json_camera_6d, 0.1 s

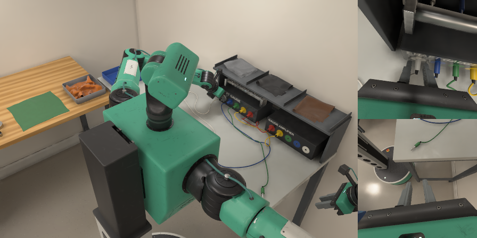R 494 289 1070, -45 37 81, 67 -47 58, 26. L 234 -117 1707, 47 38 80, 64 48 -60, 26. Base. Camera 1891, 0 -77 -64
{"right": {"position": [0.494, 0.289, 1.070], "rotation": [-0.594, -0.804, 0.037, 0.668, -0.467, 0.579], "gripper": 0.026}, "left": {"position": [0.234, -0.117, 1.707], "rotation": [0.612, -0.790, 0.015, 0.636, 0.482, -0.603], "gripper": 0.026}, "base": [0.000, 0.000, 0.000]}

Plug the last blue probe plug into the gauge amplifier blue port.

{"right": {"position": [0.494, 0.289, 1.070], "rotation": [-0.594, -0.804, 0.037, 0.668, -0.467, 0.579], "gripper": 0.026}, "left": {"position": [0.231, -0.119, 1.702], "rotation": [0.612, -0.790, 0.015, 0.637, 0.482, -0.602], "gripper": 0.026}, "base": [0.000, 0.000, 0.000]}
